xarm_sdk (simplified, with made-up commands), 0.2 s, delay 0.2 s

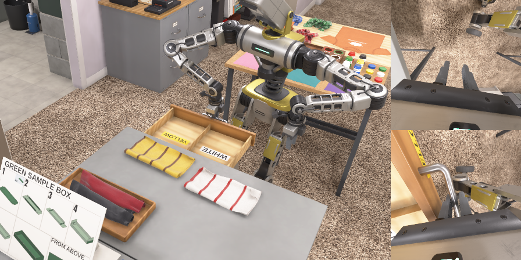R 182 -173 754, -15 -3 -99, -97 -21 16, 17. L 274 299 912, -10 -1 -99, -99 -5 10, 30. Base. Camera 1580 835 1952, -62 -51 -59, -66 75 5
right.set_servo_cartesian([181.8, -173.1, 753.9, 170.9, 0.1, -77.9])
right.set_gripper_position(129)
left.set_servo_cartesian([273.5, 299.0, 911.7, 174.0, 0.0, -87.3])
left.set_gripper_position(234)
base.move(0.0, 0.0, 0.0)

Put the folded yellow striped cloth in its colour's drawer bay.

right.set_servo_cartesian([192.9, -173.5, 819.5, 170.9, 0.2, -78.3])
right.set_gripper_position(188)
left.set_servo_cartesian([306.5, 263.2, 928.6, 179.7, -0.2, -86.8])
left.set_gripper_position(272)
base.move(0.2, 0.0, 0.0)
